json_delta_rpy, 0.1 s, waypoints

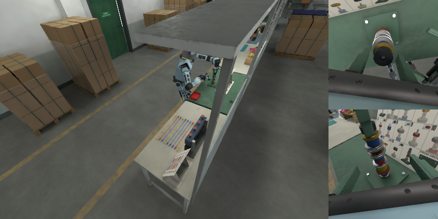R 441 -109 995, 74 60 -31, 63 -78 0, 110. L 500 -34 1048, -2 0 -100, -66 -75 1, 59. Base. Camera 442 -2267 2272, -28 67 -69, 94 32 -7

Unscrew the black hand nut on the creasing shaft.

{"right": {"position": {"x": 0.1, "y": -0.4, "z": 0.2}, "rotation": {"roll": 0.1, "pitch": -0.1, "yaw": -0.1}}, "left": {"position": {"x": 0.0, "y": -0.6, "z": 0.6}, "rotation": {"roll": 0.0, "pitch": 0.0, "yaw": -15.5}}, "base": {"forward": -0.7, "left": 0.3, "turn_left": 0.0}}
